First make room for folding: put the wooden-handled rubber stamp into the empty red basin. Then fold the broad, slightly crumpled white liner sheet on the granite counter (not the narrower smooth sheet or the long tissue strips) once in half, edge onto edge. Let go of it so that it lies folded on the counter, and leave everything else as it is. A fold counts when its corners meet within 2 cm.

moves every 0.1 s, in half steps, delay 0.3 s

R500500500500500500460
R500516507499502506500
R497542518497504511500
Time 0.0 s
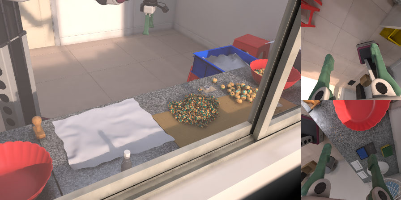C534 R375609390500600500478500403100e350547447 L507624593500600500478500403100e450588604

R500564531493506516500
R506576541491508515500
R517576551487508510500
R528572556487506501500
R535564561487506494500
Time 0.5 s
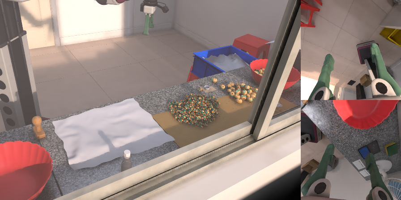C534 R376619395490599497474494404082e347550447 L507624593500600500478500403100e450588604

R543558565485508488500
R549550568487508482500
R552544569491508477500
R555536570492510472500
R556526571493510469500
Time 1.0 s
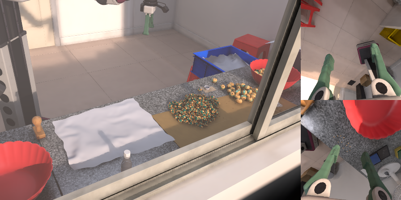C534 R386639413494598483466482408060e338564451 L507624593500600500478500403100e450588604

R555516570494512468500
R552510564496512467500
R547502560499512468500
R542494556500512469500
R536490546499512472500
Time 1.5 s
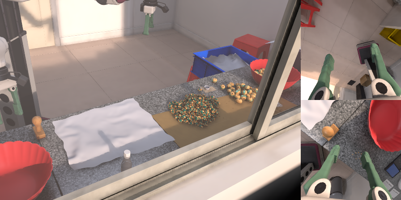C534 R401645432520595476452488413060e331582460 L507624593500600500478500403100e450588604

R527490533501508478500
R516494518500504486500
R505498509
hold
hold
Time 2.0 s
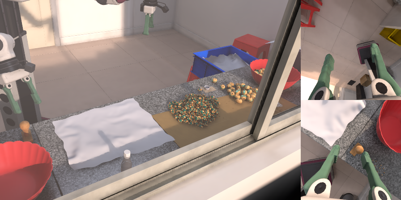C534 R410643443538588473443499418060e328592469 L507624593500600500478500403100e450588604

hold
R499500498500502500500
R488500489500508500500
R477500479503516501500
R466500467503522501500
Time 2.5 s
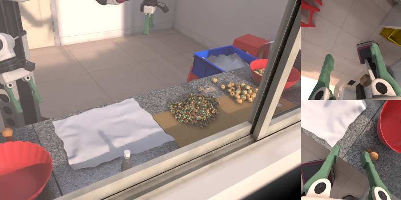C534 R410643443539588473443500418060e328593470 L507624593500600500478500403100e450588604

R459500460501526502500
R455500457501530502500
R457498461500528500500
R464498468498522501500
R476498477498516501500
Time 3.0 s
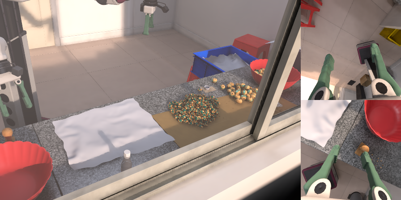C534 R400643434531589467426501433060e324582465 L507624593500600500478500403100e450588604

R488500489500508500500
hold
hold
hold
R503520489
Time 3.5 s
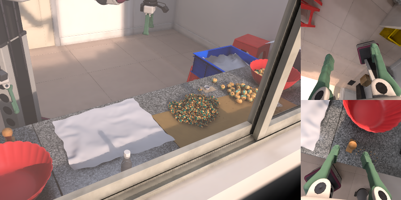C534 R395643429526589463418500442060e323576463 L507624593500600500478500403100e450588604

R505542478500500500492
R508550474
R510548475
R511544479
R510536486
R506520494
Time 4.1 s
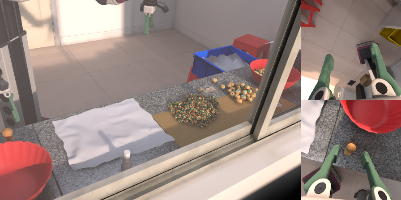C534 R396652424526589463418500442060e327589467 L507624593500600500478500403100e450588604

hold
hold
R499498498500500500468
hold
R500500500
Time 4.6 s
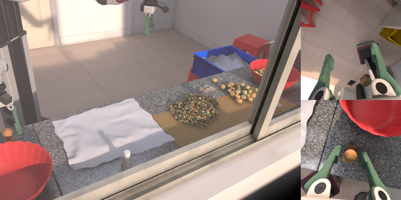C534 R398658422526589463418500442052e330594470 L507624593500600500478500403100e450588604

hold
hold
hold
hold
R500500500500500500494
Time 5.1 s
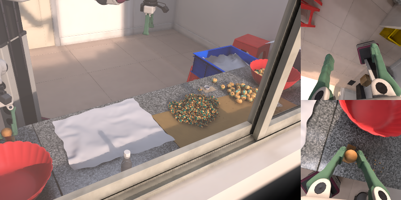C534 R398658421526589463418500442026e330594470 L507624593500600500478500403100e450588604

hold
hold
hold
hold
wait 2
R501480502
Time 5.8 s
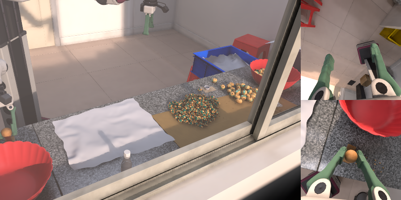C534 R398658421526589463418500442024e330594470 L507624593500600500478500403100e450588604

R503456501
R507436500
R513424499
R521422496
R526428493
R524444492
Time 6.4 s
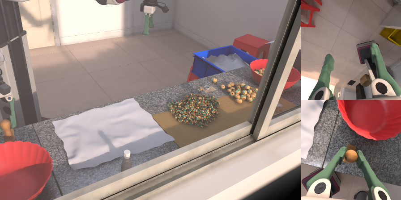C534 R399645421526589463418500442024e328581461 L507624593500600500478500403100e450588604

R518462496
R511480498
hold
hold
hold
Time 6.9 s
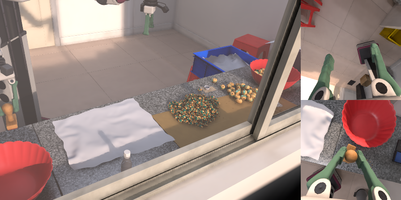C534 R405632420526589463418500442024e333563453 L507625593500600500478500403100e450588604

R505498474500502500500
R512498448500506500500
R519498425500508500500
R523496408498508501500
R523496401498508501500
R523500404497508499500
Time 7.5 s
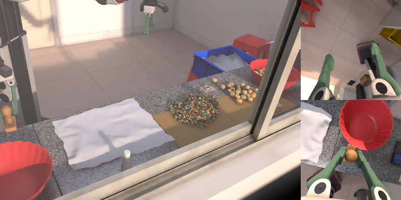C534 R406632414526589463417500444024e335565452 L507624593500600500478500403100e450588604

R519516417497508499500
R515536437497506499500
R509556461498504501500
R504568483
R501568497
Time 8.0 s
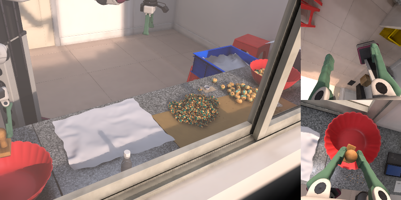C534 R412634387523589462413501450024e357581452 L507624593500600500478500403100e450588604

R498560501
R498546501
R500534500
R500528500
R498526501
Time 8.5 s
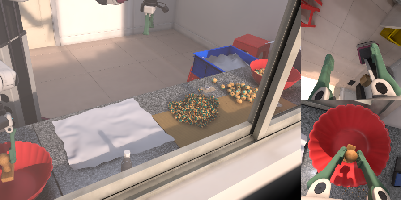C534 R413651384522589461413501451024e368591457 L507624593500600500478500403100e450588604

R500514500
hold
hold
hold
R498500501
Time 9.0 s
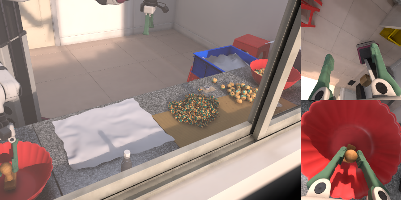C534 R413657384522589461413500451024e372592458 L507624593500600500478500403100e450588604

R498500501500500500528
R500500500
hold
hold
hold
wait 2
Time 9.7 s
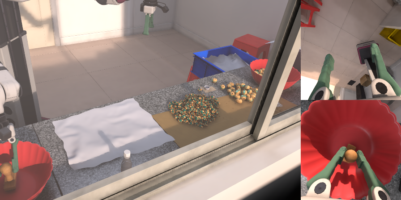C534 R413657384522589461413500451032e372592458 L507624593500600500478500403100e450588604

hold
hold
hold
R495474508
R492446517
R485422526
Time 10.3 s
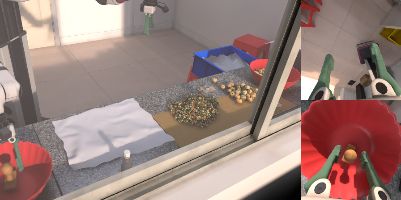C534 R413657384522589461413500451053e372592458 L507624593500600500478500403100e450588604

R486414534500498500540
R495432541499490503540
R506458543499482506540
R514478541496474509540
R516490537496468512540
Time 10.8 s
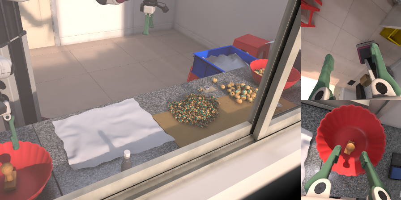C534 R411640390522589460413499450053e355586455 L507624593500600500478500403100e450588604

R517494539496466512538
R518496541495468510500
R520496544495468510500
R520496544496468512500
R522498543496468512500
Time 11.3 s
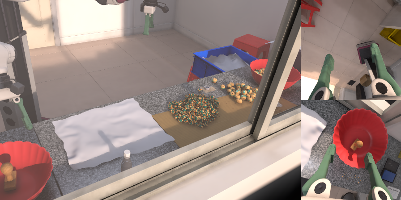C534 R415635402525589462432488427088e348582454 L507624593500600500478500403100e450588604

R521498541495466510500
R520500544496466509500
R518502545495468510500
R520500544495468510500
R518502545495468510500
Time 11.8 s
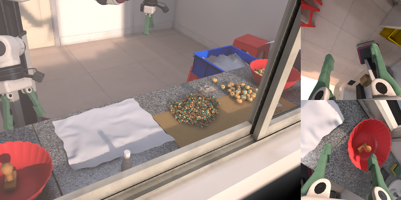C534 R421635414527590466460478411100e348586456 L507624593500600500478500403100e450588604

R518506545495468510500
R518508548495468510500
R517510551492468510500
R517512553491470508500
R519516557489470505500
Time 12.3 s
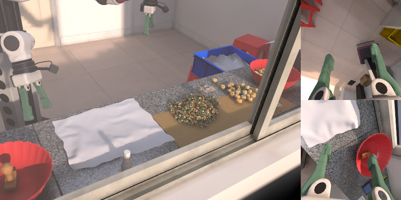C534 R426635426528591468488470405100e351592459 L507624593500600500478500403100e450588604

R518520559486468504500
R517524562486468504500
R516526563488470503500
R514530564487470501500
R513532567485468502500
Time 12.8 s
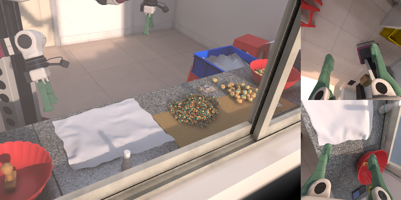C534 R431641443533589467522459411100e357610476 L507624593500600500478500403100e450588604

R513532567485468502500
R514532564485468502500
R514532564486468504500
R513532563486470504500
R514530553487470501500
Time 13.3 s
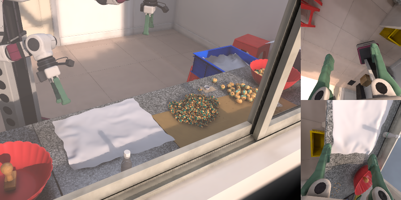C534 R435649461541585466547449428100e360622503 L507624593500600500478500403100e450588604

R514530541487470501500
R518542529491478501500
R523554521494486499500
R527560509496490498500
R528562499496490498500
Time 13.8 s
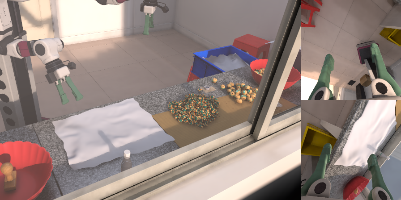C534 R439659474548582468565443450100e361623521 L507624593500600500478500403100e450588604

R525556491496492498500
R518546491497494499500
R510524494
hold
hold
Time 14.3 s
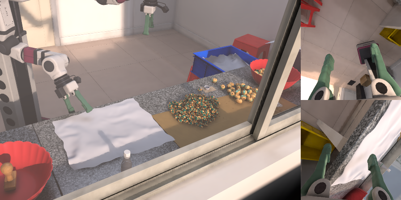C534 R446673475551580469568440458100e364623520 L507624593500600500478500403100e450588604

hold
R500502500
R501506497
R502508496
R502508496
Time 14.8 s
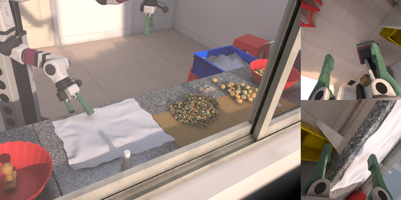C534 R446675474551580469569440459100e365623519 L507624593500600500478500403100e450588604

R502508499
R500508500
R500506500
R500506500
R500506500
